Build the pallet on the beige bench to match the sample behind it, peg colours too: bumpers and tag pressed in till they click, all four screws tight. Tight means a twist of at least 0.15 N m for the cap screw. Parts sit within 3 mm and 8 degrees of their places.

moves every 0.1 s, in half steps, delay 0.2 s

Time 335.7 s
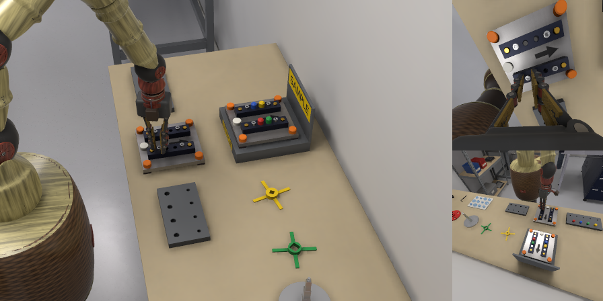C544 R454810571500600500599500515018e419649532

R499496497501374498500
R499496497501374498500
R499496497498374499500
R499496497498372499500
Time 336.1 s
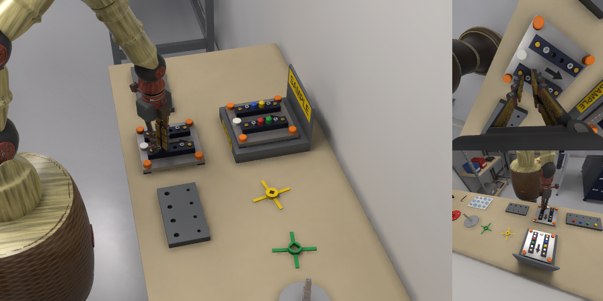C544 R454810570500600500550500586018e419649532

R499496497500372500500
R501496498500374500500
R501496498500374500500
R498498499500374500500
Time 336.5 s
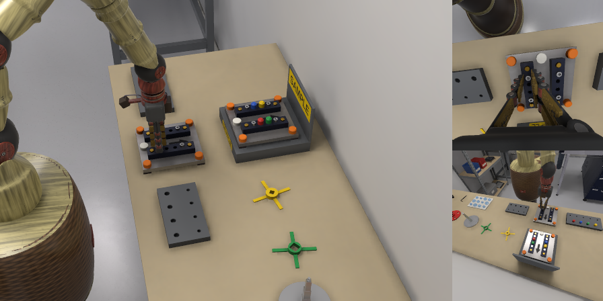C544 R455810570500600500464500593018e419649532

R498498499501374498500
R498496499499374497500
R499496497499374497500
R498496499498374499500
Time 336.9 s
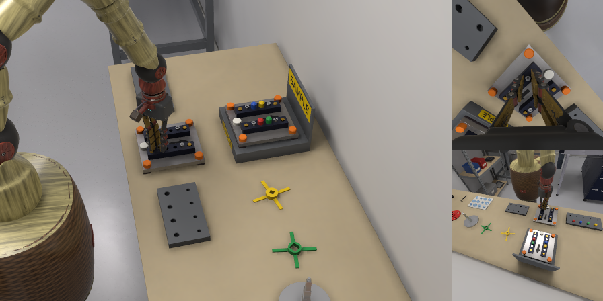C544 R455810571500600500405500530018e419650532

R498498499500374500500
R500496500500372500500
R499496497500372500500
R498496499498374499500
